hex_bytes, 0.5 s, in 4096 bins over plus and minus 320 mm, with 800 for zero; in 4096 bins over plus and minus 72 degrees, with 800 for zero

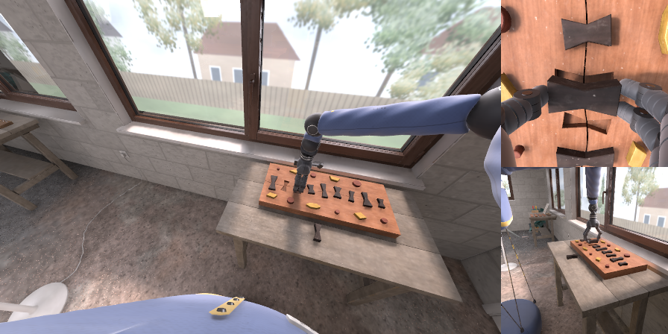R 262 706 587, 0 100 0, -28 0 -96, 79, tips 0 -52 176, 15 49 178, -15 49 178. Base. Camera 794, 0 71 71, 100 0 0

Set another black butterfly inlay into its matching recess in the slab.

7FD7FD8398087FB7FB94D800800800800800800800800800800800801
